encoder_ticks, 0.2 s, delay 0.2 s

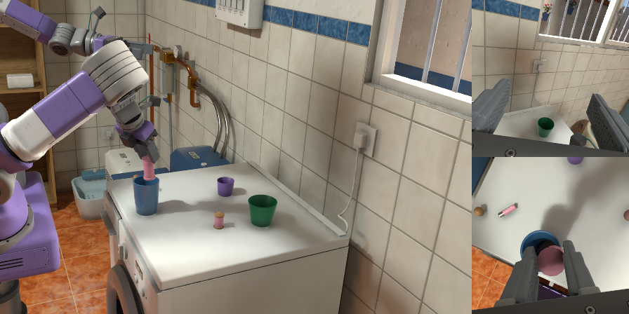R joints 11 44 56 122 91 -49 68, 425 66 190, 42 26 -87, 53 -85 0, 32. L joints 1 -16 -5 136 108 35 42, 439 151 461, 85 -52 -7, -52 -85 3, 94. Torso joints 268. Camera 71 -1167 699, 42 83 -37, 90 -43 5
2170,2546,2681,3437,3086,1492,2824,32,2054,1865,1989,3595,3277,2442,2521,94,268

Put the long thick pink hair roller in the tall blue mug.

2158,2555,2676,3430,3083,1489,2829,22,2054,1866,1988,3594,3276,2443,2521,94,268
